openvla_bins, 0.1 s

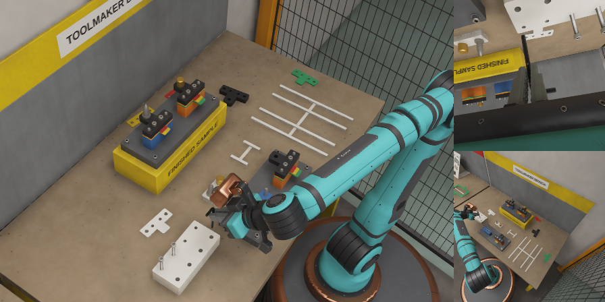R -26 159 1367, -68 7 73, -55 61 -57, 6. Camera 1292, 7 -65 -76

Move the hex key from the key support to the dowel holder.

128 133 132 128 127 127 0
